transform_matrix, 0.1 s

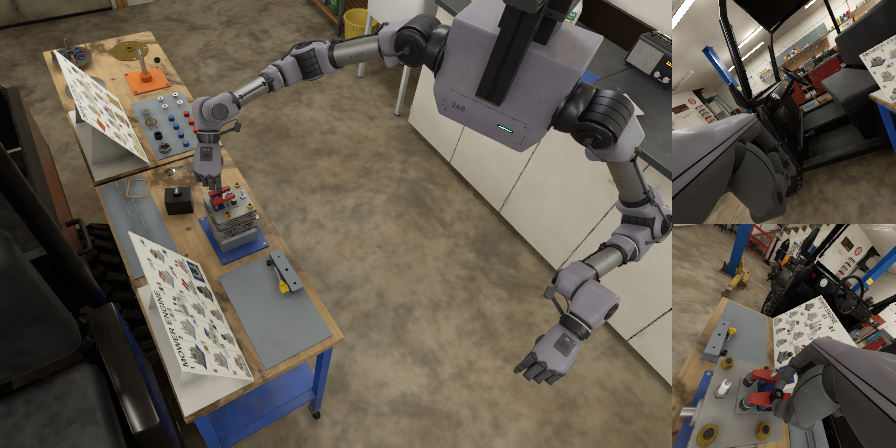R 420 -583 219, 0 0 -100, 78 63 0, 1, tips 15 35 123, 21 59 124, 5 43 71, -11 40 63, -27 38 57. L 435 359 280, 32 -14 -94, -94 9 -34, 0, tips 21 -44 80, 20 -47 125, 5 -44 74, -11 -40 66, -27 -37 60. Base. Camera 1036 167 1256, -55 -30 -78, -57 81 9
right matrix: -0.630 0.776 -0.005 0.420 0.776 0.630 -0.002 -0.583 0.002 -0.005 -1.000 0.219; gripper: 0.001; thumb: 0.015 0.035 0.123; index: 0.021 0.059 0.124; middle: 0.005 0.043 0.071; ring: -0.011 0.040 0.063; little: -0.027 0.038 0.057
left matrix: -0.136 -0.937 0.323 0.435 -0.985 0.094 -0.142 0.359 0.103 -0.338 -0.936 0.280; gripper: 0.000; thumb: 0.021 -0.044 0.080; index: 0.020 -0.047 0.125; middle: 0.005 -0.044 0.074; ring: -0.011 -0.040 0.066; little: -0.027 -0.037 0.060
base: 0.000 0.000 0.000

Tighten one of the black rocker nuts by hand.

right matrix: -0.623 0.782 -0.005 0.419 0.782 0.623 -0.002 -0.583 0.001 -0.005 -1.000 0.219; gripper: 0.000; thumb: 0.016 0.038 0.123; index: 0.021 0.054 0.123; middle: 0.005 0.043 0.068; ring: -0.011 0.040 0.061; little: -0.027 0.038 0.056
left matrix: -0.136 -0.936 0.323 0.436 -0.985 0.094 -0.143 0.359 0.103 -0.338 -0.936 0.280; thumb: 0.021 -0.045 0.081; index: 0.021 -0.047 0.125
